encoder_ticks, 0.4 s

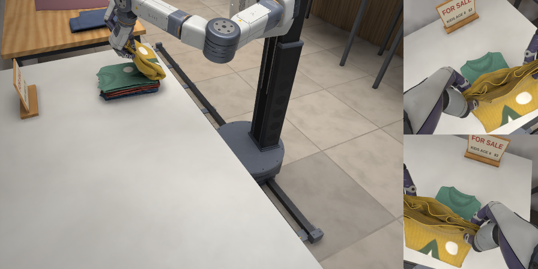R joints 85 32 -75 85 84 -81 62, 597 -77 197, -40 34 -85, 91 0 -43, 3, tips 15 36 124, 20 55 125, 5 54 125, -13 48 121, -28 50 109. L joints 84 32 -74 85 84 -82 61, 597 77 197, -40 -34 -85, -90 1 43, 4, tips 15 -34 124, 21 -53 126, 4 -52 126, -13 -47 122, -28 -49 109. Torso joints 658. Base. Camera 675 1110 685, -24 -70 -67, -95 33 0
3017,2417,1193,3016,3007,1126,2755,3,15,36,124,20,55,125,5,54,125,-13,48,121,-28,50,109,3005,2411,1211,3010,2999,1113,2746,4,15,-34,124,21,-53,126,4,-52,126,-13,-47,122,-28,-49,109,658,0,0,2048

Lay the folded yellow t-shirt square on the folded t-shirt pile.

3008,2396,1189,2966,3015,1124,2727,0,17,56,116,20,43,120,4,48,122,-12,48,122,-28,50,109,3004,2395,1195,2963,3016,1125,2717,0,16,-45,121,21,-47,123,5,-49,124,-13,-47,122,-27,-49,109,659,0,0,2048
